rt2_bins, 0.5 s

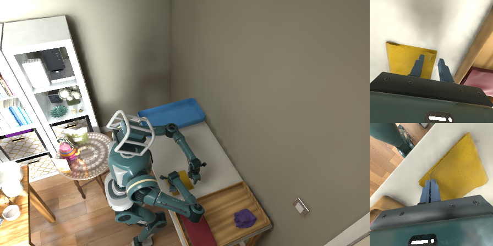R 277 -105 804, 6 11 -99, 44 89 13, 2. L 423 -109 840, 0 0 -100, 2 -100 0, 36. Base. Camera -37 -936 2451, 27 62 -73, 93 -36 4

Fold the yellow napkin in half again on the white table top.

0 125 120 122 142 121 128 255 128 128 128 128 128 128 172 128 128 128
